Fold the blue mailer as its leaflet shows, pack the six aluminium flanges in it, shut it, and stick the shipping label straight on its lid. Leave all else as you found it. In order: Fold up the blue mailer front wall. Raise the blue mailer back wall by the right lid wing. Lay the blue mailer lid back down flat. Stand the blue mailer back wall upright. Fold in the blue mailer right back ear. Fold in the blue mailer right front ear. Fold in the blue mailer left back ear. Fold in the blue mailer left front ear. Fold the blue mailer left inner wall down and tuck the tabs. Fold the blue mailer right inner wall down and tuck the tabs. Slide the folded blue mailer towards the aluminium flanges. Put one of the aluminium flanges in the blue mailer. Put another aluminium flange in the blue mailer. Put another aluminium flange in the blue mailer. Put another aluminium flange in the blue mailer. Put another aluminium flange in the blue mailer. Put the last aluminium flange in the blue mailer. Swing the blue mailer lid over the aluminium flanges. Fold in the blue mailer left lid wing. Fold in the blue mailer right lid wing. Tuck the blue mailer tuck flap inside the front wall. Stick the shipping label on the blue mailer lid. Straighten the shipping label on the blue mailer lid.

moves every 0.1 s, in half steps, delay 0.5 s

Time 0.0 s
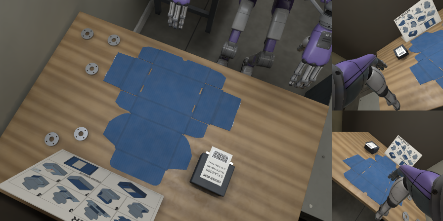C572 R519688399500600500469500405096t515488623i521606624m504606625r487607622e516655496 L600674341500600500531500595096t515512623i521394624m504394625r487393622e668671360

hold
B500498499
B501493498
B503487496
B505480494
B506475492
B507470490
B507467489
B507465489
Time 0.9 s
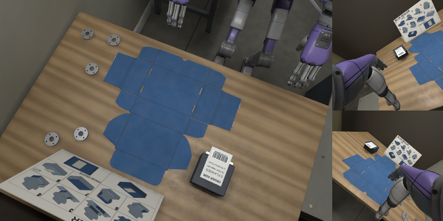C572 R518688400500600500469500405096t515488623i521606624m504606625r487607622e515655496 L598674341500600500531500595096t515512623i521394624m504394625r487393622e667671360

B508465489
B508466489
B507468489
B506471491
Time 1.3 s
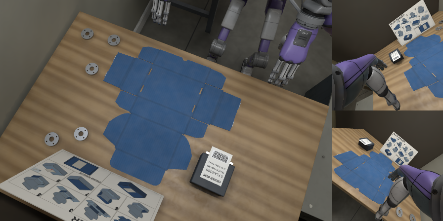C572 R504688404500600500466500406096t515488623i521606624m504606625r487607622e505655500 L583674343500600500534500594096t515512623i521394624m504394625r487393622e654671360

B505475492
B504481494
B503487496
hold
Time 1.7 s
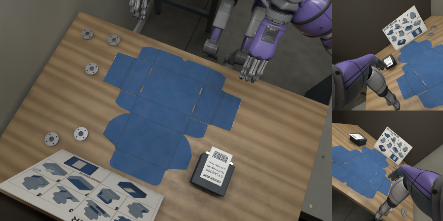C572 R484689410500600500463500407096t515488623i521606624m504606625r487607622e487655507 L561674346500600500537500593096t515512623i521394624m504394625r487393622e631671361

hold
hold
hold
hold
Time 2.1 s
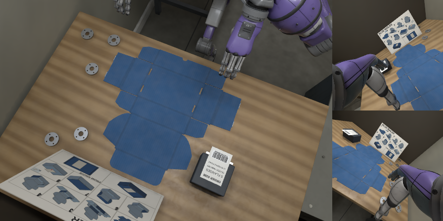C572 R475689414500600500461500408096t515488623i521606624m504606625r487607622e480655510 L550674349500600500539500592096t515512623i521394624m504394625r487393622e621671362

hold
hold
hold
R500502500 L500502500
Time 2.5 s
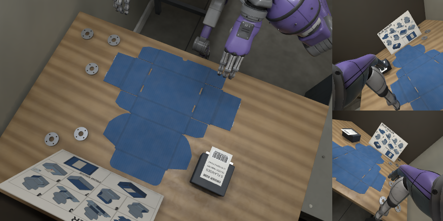C572 R475688414500600500461500408096t515488623i521606624m504606625r487607622e479655510 L550674349500600500539500592096t515512623i521394624m504394625r487393622e619671362

Re498494500 Le502498500
Re496488502 Le506494500
Re496484502 Le508492500
Re496482502 Le508490500
Re496478504 Le510488500
R500502500e494474504 Le512486500
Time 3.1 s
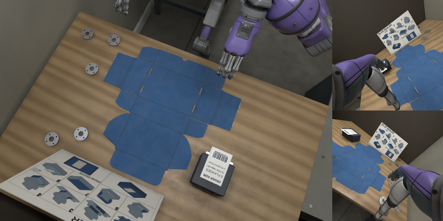C572 R474689414500600500461500408096t515488623i521606624m504606625r487607622e479655511 L550675349500600500539500592096t515512623i521394624m504394625r487393622e619671362

Re494474502 Le512486500
Re494474502 Le512486502
Re494474502 Le510486502
Re494476502 Le510486502
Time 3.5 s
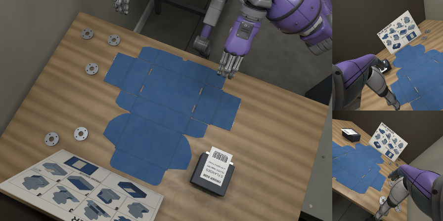C572 R474688414500600500461500408096t515488623i521606624m504606625r487607622e478652511 L550675349500600500539500592096t515512623i521394624m504394625r487393622e621669362

R500500500e496478500 Le508486502
R500498500e496482500 L500500500e508488502
hold
Re498492500 L500498500e502494500
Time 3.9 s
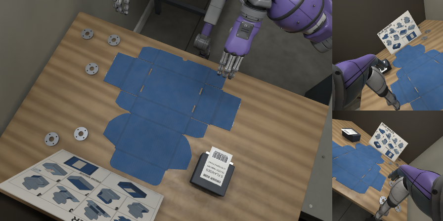C572 R474689414500600500461500408096t515488623i521606624m504606625r487607622e477646512 L550675349500600500539500592096t515512623i521394624m504394625r487393622e623666362

hold
hold
hold
hold
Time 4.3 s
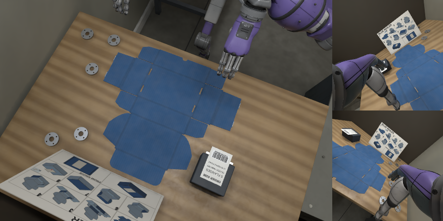C572 R474688414500600500461500408096t515488623i521606624m504606625r487607622e476642512 L550674349500600500539500592096t515512623i521394624m504394625r487393622e625663363

Re500494500 Le502496500
hold
Re498494500 Le504496500
hold
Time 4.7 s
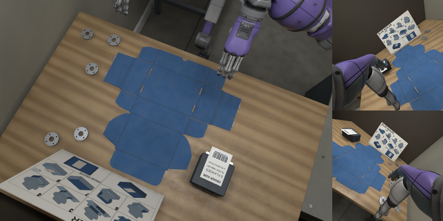C572 R474689414500600500461500408096t515488623i521606624m504606625r487607622e476641512 L550675349500600500539500592096t515512623i521394624m504394625r487393622e625662363

Re498492500 Le504494500
L500502500
Re498492500 Le504494502
hold
hold
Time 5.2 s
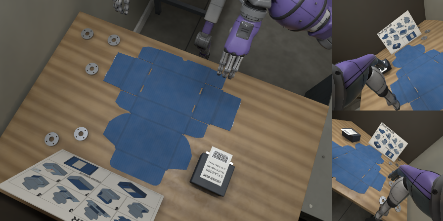C572 R474689414500600500461500408096t515488623i521606624m504606625r487607622e476640512 L550674349500600500539500592096t515512623i521394624m504394625r487393622e626662363

Re498496500 Le502498500
hold
hold
hold
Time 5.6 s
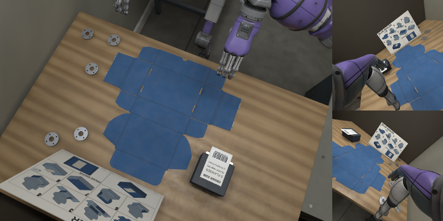C572 R474688414500600500461500408096t515488623i521606624m504606625r487607622e475638512 L550674349500600500539500592096t515512623i521394624m504394625r487393622e626660363

L500498500
hold
hold
hold
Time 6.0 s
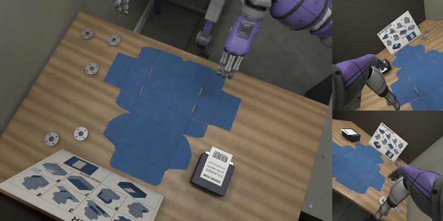C572 R474688414500600500461500408096t515488623i521606624m504606625r487607622e475637512 L550674349500600500539500592096t515512623i521394624m504394625r487393622e627660363

Ri499500500m500496500
Ri497500500m500476497r500484501
Ri496500500m501449480r500456492
Ri495500500m502445456r502438465
Rm502465456r503452448
Rm501488473r503478457
Rm501497492
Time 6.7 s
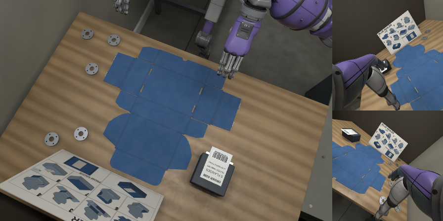C572 R474688414500600500461500408096t515488623i521606624m504606625r487607622e475637512 L550674349500600500539500592096t515512623i521394624m504394625r487393622e627660363

Rm500499495r500499493
Rr500501496
hold
hold
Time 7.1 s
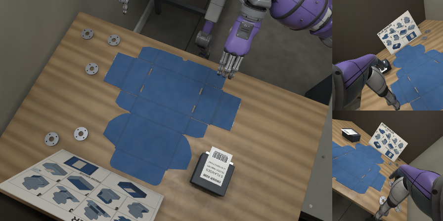C572 R474688414500600500461500408073t515488623i516605624m506546586r489543590e475637512 L550674349500600500539500592096t515512623i521394624m504394625r487393622e627660363

hold
R512512490498500500500t500503501i500497501
R524526478i500492502
R538546466496500502500t500506501i500491501
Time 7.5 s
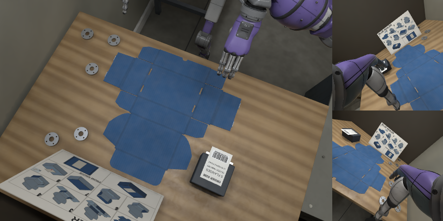C572 R474688414500600500461500408072t515488623i515605624m506544575r490540567e475637512 L550674349500600500539500592096t515512623i521394624m504394625r487393622e627660363

R548558458494500504500t500507501i500491501
R554562458494500504500t500511500
R552562460494500502500t500510498i500493498
R550564462492500502500t500511493i500489489
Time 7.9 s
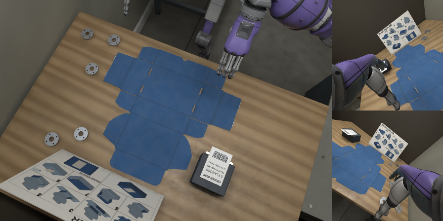C572 R476690413500600499461499408070t515489623i515604624m506544574r490541566e474638511 L550674349500600500539500592096t515512623i521394624m504394625r487393622e627660363

R550566464492500502500t500512486i500488485
R550568466492500502500t501511485i501490485
R554572466494500502500t500505491i501497493
R552574468492500502500t500505494i500497496
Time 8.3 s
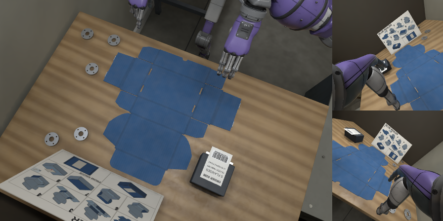C572 R486702405498600496461496408054t515499625i515593626m506544574r490541566e469640500 L550674349500600500539500592096t515512623i521394624m504394625r487393622e627660363

R550574472490500504500t500503499i500498500m500500499r500500499
R542566480492500502500t500501498i500499499m501500500r500499500
R536554484494498502500t500503499i500499500m501500500
R526542488494500502500t500505498i500495498m500500499r500500499
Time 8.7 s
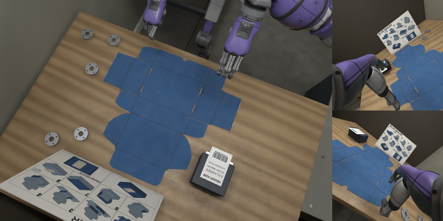C572 R497716397496600491461491408032t516514610i516578609m506544574r490541566e467637481 L550674349500600500539500592096t515512623i521394624m504394625r487393622e627660363

R518530490t500501500i500498500m499500500r499500500
R508516494498500500500t500501500i500498500
Rt501499500i500501500m500500501r500500501
Ri500501500
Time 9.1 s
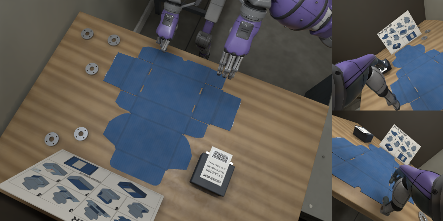C572 R506731391494599487461485409028t516517607i516576608m507544574r490540566e468643459 L550674349500600500539500592096t515512623i521394624m504394625r487393622e627660363

Rt500499500
Lr500502500
L494504496500508500500t500495501i500503501m500502500
L484510494500516500500t500498501i500502501r500502500
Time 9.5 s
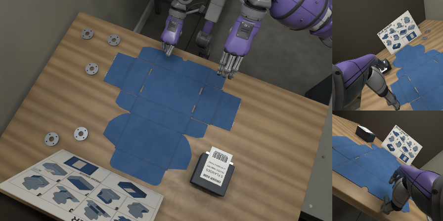C572 R510736389494599484461483409024t516520606i516574607m506544574r490540566e469649450 L550674349500600500539500592096t515512623i521394624m504394625r487393622e627660363

L476520490500524500500t500494501i500504501m500504500r500503500
L468528486500532500500t500487503i500509502m500506500r500505500
L468536484500534500500t500497500i500503500m500504500
L470542486500534502500t500498500i500498499m500505500r500505500
L468546488500536502500i500494498m500504500r500504500
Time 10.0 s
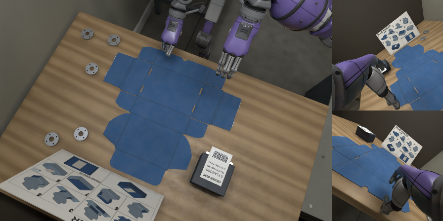C572 R510736390494599484461483409025t516519606i516574607m506544574r490540566e469649450 L549675348500600500542500591096t515509624i521396625m504395625r488395622e627660363

L468548488500536500500t500498499i500498498m500505500r500505500
L470554488500534500500t500497500i500502498m500505500r500504500
L472558488500534502500t500497499i500504498m500505500r500505500e498528502
L472560490500534502500t500497500i500499499m500501500
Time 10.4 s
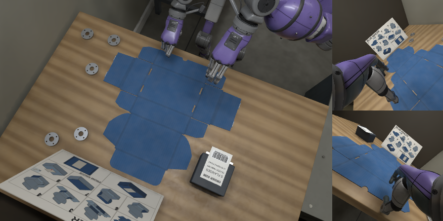C572 R510736390494599484461483409025t516519606i516574607m506544574r490540566e469649450 L543682345501600500562499579084t515502625i521406628m504400625r488400622e626665363

L470564492498534502500t500491500i500500501m500503500r500504500
L470568494500534500500t500497500i500503500r500502500
L474570494500534500500t500495500i500508500m500505500r500505500
L474572494500536500500t500496500i500509499m500505500r500505500
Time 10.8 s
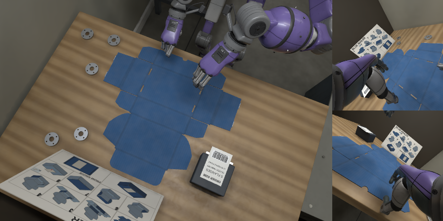C572 R510736390494599484461483409025t516519606i516574607m506544574r490540566e469649450 L536692343501600500580499560079t515501625i521407626m504406625r488406622e625672364

L474574496500536502500i500503500m500505500r500505500
L476578496500532502500t500496500i500504500m500505500r500505500
L478586496498532500500t500496500i500505500m500505500r500505500
L480586496498528500500t500496500i500504500m500505500
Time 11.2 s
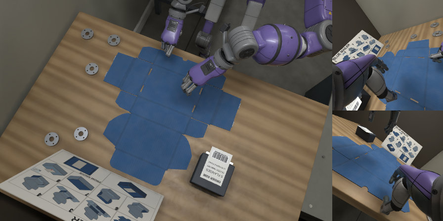C572 R510736390494599484461483409025t516519606i516574607m506544574r490540566e469649450 L530706341501600500593499537070t515495624i521409626m504409625r488410622e622678364

L482576498500524500500i500501500m500501500r500503500
L486560498500518500500t500487499i500506500m500504500
L490540498498512502500t500499500i500501500m500501500
L496522500t500491499i500507499m500504499e492502504
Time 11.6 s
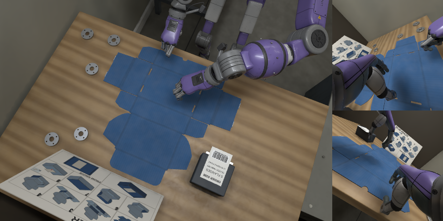C572 R510736390493599484461483409025t516519606i516574607m506544574r490540566e469649450 L524723340500600500599500512060t515490624i521416626m504416625r488416621e617686367

L498508500500502500500t500505500i500499500m500501500
L500500500
Lm500499500
Lm500499500
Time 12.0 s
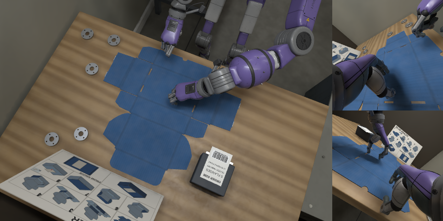C572 R510736390493599484461483409025t516519606i516574607m506544574r490540566e469649450 L521738340500600500600500496047t515482624i521421626m504420625r488420622e610692370

L500502500
L502506502
L502508502
L502508502
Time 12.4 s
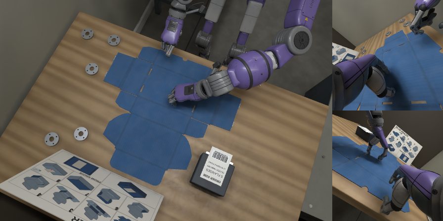C572 R510737390494599484461483409025t516519606i516574607m506544574r490540566e470648450 L520740340500600500600500494048t515484624i521421625m504421625r488420622e608692371

L500510502
L500510502
L500508500
L502508500
L502508502
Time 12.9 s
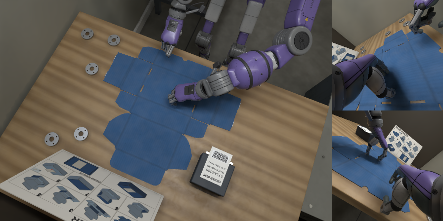C572 R510736390494599484461483409025t516519606i516574607m506544574r490540566e469648450 L521741340500600500600500494050t515485624i521421626m504421625r488420622e609693371

L500500500
hold
L500500500i501500500
hold
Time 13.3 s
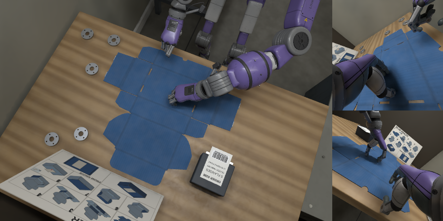C572 R510736390494599484461483409025t516519606i516574607m506544574r490540566e469648450 L521743340500600500600500494050t515485624i521421626m504421625r488420622e609694372

hold
hold
hold
L500502500
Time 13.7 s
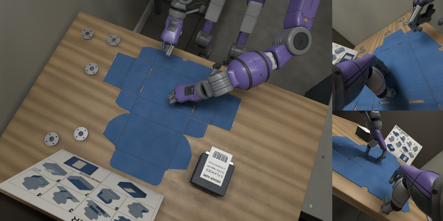C572 R510736390494599484461483409025t516519606i516574607m506544574r490540566e469648450 L521743340500600500600500494050t515485624i521421625m504421625r488420622e609694372

L500506500
L500508500
L502510500i500499500
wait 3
Lt499500501
hold
hold
R498506498
R496514496
R494522496 L502508500
R494528496 Li499500500
R494528496 Lt500501500
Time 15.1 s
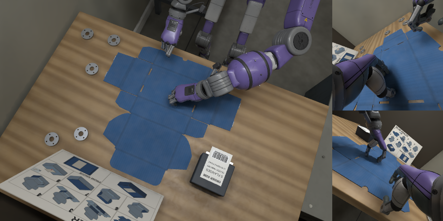C572 R510736390494599484461483409025t516519606i516574607m506544574r490540566e470648450 L521743340500600500600500494050t515485625i521421625m504420625r488420622e609694372

R496524496 L500510500
R496518496 Lt500502499
R498514496
L502508500
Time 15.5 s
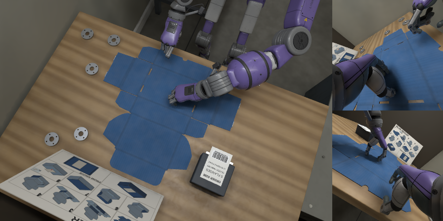C572 R509739389494599484461483409025t516519606i516574607m506544574r490540566e469650449 L521743340500600500600500494050t515485625i521420625m504420625r488420622e609694372

Lt500501500
Li501500500
L502510500
Lt500501501
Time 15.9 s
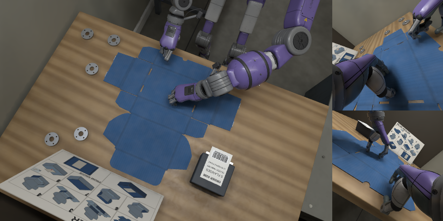C572 R508744389494599484461483409025t516519606i516574607m506544574r490540566e469654447 L521743340500600500600500494050t515486625i521421625m504421625r488420622e609694372

R500502500 Li500500501
R500506498 Lm499500501
R500508498
R500506500 Lt500501500i500499500
R500506500 L502510498
R500508500 Lm501500500
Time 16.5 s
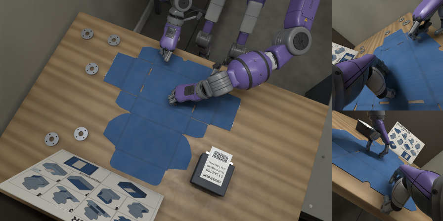C572 R508745388494599484461483409025t516519606i516574607m506544574r490540566e469654447 L521743340500600500600500494050t515486624i521421625m504421625r488420622e609694372

R498506498
R498506498
R500500500 Li500499500
R500500500
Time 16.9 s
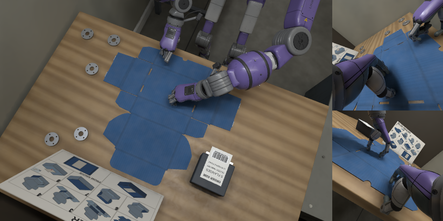C572 R508746388493599484461483409025t516519606i516574607m506544574r490540566e470655447 L521743340500600500600500494050t515486625i521422626m504421626r488420622e609694372

hold
Lt500500501
Lt499500500
Lt499500500m499500500
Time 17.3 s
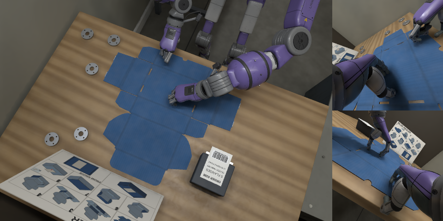C572 R508747388494599484461483409025t516519606i516574607m506544574r490540566e470656446 L521743340500600500600500494050t515486624i521421626m504421625r488420622e609694372

L502510500t500500499
R498502496
R496502494
R496502492
R496502492
R496502492 Lt500500501
R496500494
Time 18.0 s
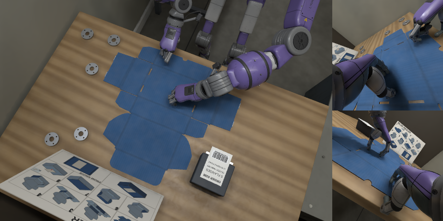C572 R508747388494599484461483409025t516519606i516574607m506544574r490540566e470656446 L521743340500600500600500494051t515486624i521420626m504421625r488420622e609694372

R498500494
R498502494 Li500500499
R496502492 Li500501499
R496502490t501501500 Lm501500500
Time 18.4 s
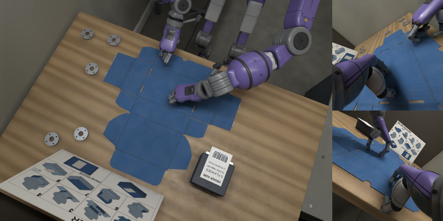C572 R508747387494599484461483409025t516519606i516574607m506544574r490540566e470656446 L521743340499600500600501494051t515486624i521420626m504421625r488420622e609694372

R496500490 Li500500501
R496500492t501502500
hold
hold
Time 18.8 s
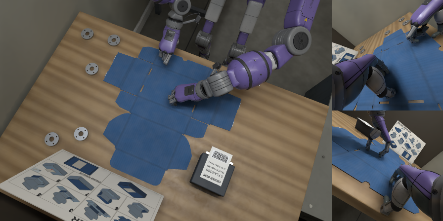C572 R507747386494599484461483409026t516518606i516574607m506544574r490540566e470656446 L521743340500600500600500494050t515486625i521420625m503421625r488420622e609694372

Rt501502499
Lt501500500
Rt501503499
Lt501500499
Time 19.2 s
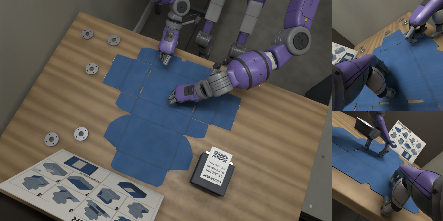C572 R507747385494599484461483409026t516518607i516574607m506544574r490540566e470655446 L521743340500600500600500494050t515486625i521421625m504421625r488420622e609694372

Rt502503499 Li500499499
R498498494
R498494494 Lt501500500
R500494494
R500494496 Li500500501m500500501
R500494494 Lt501500501
R500492496
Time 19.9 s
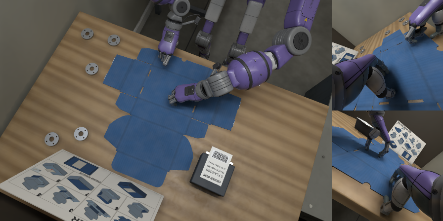C572 R507747385494599484461483409025t517519606i516574607m506544574r490540566e470655446 L521743340500600500600500494050t515486624i521421625m504421625r488420622e609694372

R500494498t499499500 Lm499499500
R498496500t498498501
R498496498 Li500501500
R500496498
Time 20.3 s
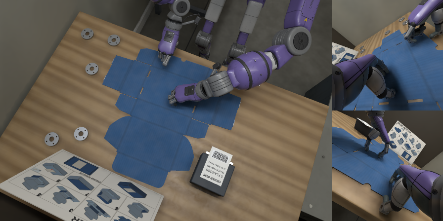C572 R506746385494599484461483409025t518519606i516574607m506544574r490540566e470655446 L521743340500600500600500494050t515486624i521420625m504421625r488420622e609694372

R500496500 Lm501500500
Li501501500
hold
Lt501501500
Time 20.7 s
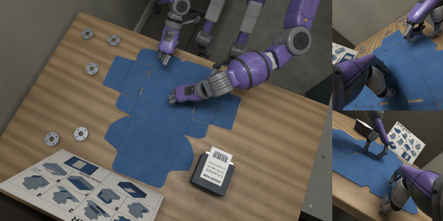C572 R506745384494599484461483409024t517520606i516574607m506544574r490540566e470654446 L521743340500600500600500494050t515485624i521420626m504421625r488420622e609694372

hold
hold
R504500498 L502506502t501503500i500499499m500498500r500498500
R510502498502500500500 L502500502t501504500i500497499m500497500r500497500
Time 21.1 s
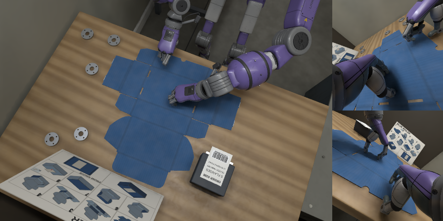C572 R506744384494599484461483409025t516519607i516574607m506544574r490540566e470653446 L521743340500600500600500494050t515486624i521421626m504420625r488420622e609694372

R516502498504498498500 L502496502t501508500i500494500m500494500r500495500
R520500498506498498500e502504492 L500492500t500504500i500497500m500497500r500498500
R518500498506498498500 L494494500500502500500t499506500i500494501m500494500r500494500
R516504498506498498500e502508494 L488498500500504500500t499501500i500498500m500498500r500497500
R514506498506498498500 L482502502500504498500t499506500i500493500m500493500r500492500e476498504
R512502498504498498500 L480500502500504498500t500502500i500498500m500497500r500497500
R508500496504498498500 L480496500498504500500t500507500i500493500m500492500r500493500
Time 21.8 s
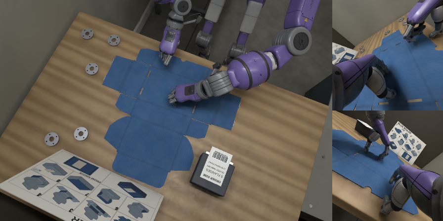C572 R508744384494599486462484409025t516519607i516574607m506544574r490540566e471653445 L521742340500600500600500494057t516489624i521418625m504418625r488417622e609694372

R504510500506498496500 L486508500500504500500t500502500i500498500m500498500r500498500
R502506500504498498500 L490504500t500507500i500493500m500493500r500493500
R500506502 L496506500500502500500t500510499i499493500m500490500r500491500
R500508502 L500508500t500513499i500488499m500487500r500487500
